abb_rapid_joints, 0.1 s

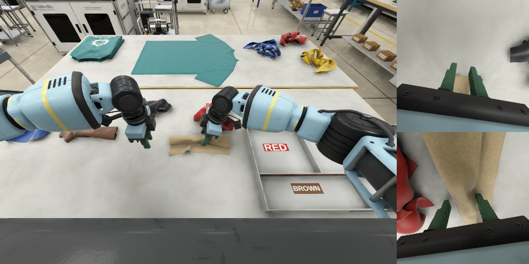R joints 92 19 -88 76 84 -67 -34, 539 -23 841, 0 31 -95, -100 0 0, 52. L joints 102 40 -92 105 82 -85 -24, 473 180 907, 0 0 -100, 100 1 0, 26. Torso joints 453. Base. Head 0 52. Camera 161 0 1361, 62 0 -79, 0 -100 0
T_ROB_R: MoveAbsJ [92.4,18.6,-87.7,76.3,83.9,-67.4,-34.1], vmax, fine, tool0;
T_ROB_R: g_MoveTo 52.4;
T_ROB_L: MoveAbsJ [102.2,40.3,-91.8,105.0,81.5,-84.6,-24.2], vmax, fine, tool0;
T_ROB_L: g_MoveTo 26.2;
Set_torso [453.3];
Set_base [0.0,0.0,0.0];
Set_head [0.0,52.0];

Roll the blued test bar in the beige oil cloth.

T_ROB_R: g_MoveTo 49.6;
Set_head [-0.1,52.0];
